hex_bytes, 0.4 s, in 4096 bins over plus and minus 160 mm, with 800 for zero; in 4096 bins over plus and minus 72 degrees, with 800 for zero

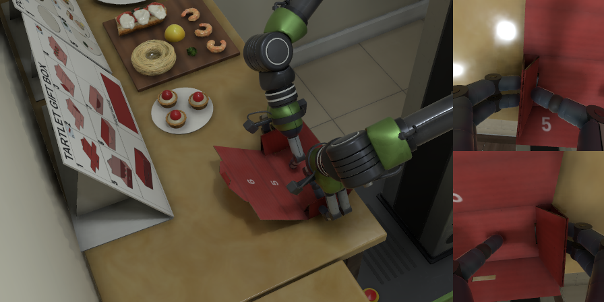R 55 998 787, -2 100 3, -44 -3 90, 65, tips 0 -41 141, 12 41 143, -12 41 143. L 125 996 648, 0 100 0, -45 0 89, 9, tips 0 11 128, 12 -15 131, -12 -15 130. Base. Camera 1014, -5 78 62, 100 7 0

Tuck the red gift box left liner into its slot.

7FF80480080080080066A8008008008008008008008008008018067FF800800800C228008AB81C80076C81780076C816800800800
